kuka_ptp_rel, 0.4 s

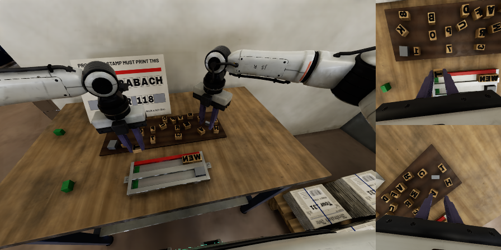R joints 99 29 -100 85 -82 84 -79, 519 -137 82, 2 2 -100, -71 -70 -3, 37. L joints 104 37 -103 107 99 -82 75, 432 144 81, 0 0 -100, 12 -99 0, 29. Torso joints 355. Base. Camera 150 -10 466, 69 -9 -72, -12 -99 0

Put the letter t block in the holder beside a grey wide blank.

R: PTP_REL {A1 -3.95, A2 -13.39, A3 1.54, A4 -26.97, A5 -1.01, A6 0.31, A7 -36.84}
L: PTP_REL {A1 -2.38, A2 -9.63, A3 3.94, A4 5.22, A5 -1.73, A6 -0.14, A7 -28.08}
L: GRIP(23.1)
